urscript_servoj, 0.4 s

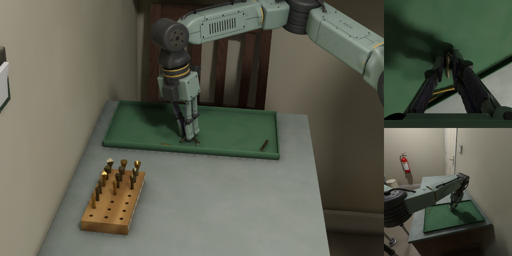R joints 57 100 -93 94 107 -96 -25, 711 -95 27, -20 0 -98, -86 48 17, 15. Torso joints 601. Base. Camera 635 1270 790, 4 -87 -49, -100 -7 4
servoj([0.9957, 1.7529, -1.6193, 1.6351, 1.8672, -1.6737, -0.4350])
rq_move(223)
set_torso([0.601])
set_base([0.000, 0.000, 0.0000])

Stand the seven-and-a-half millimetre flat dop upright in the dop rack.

servoj([0.9958, 1.7516, -1.6199, 1.6365, 1.8661, -1.6730, -0.4338])
rq_move(255)
set_base([0.000, 0.000, -0.0002])
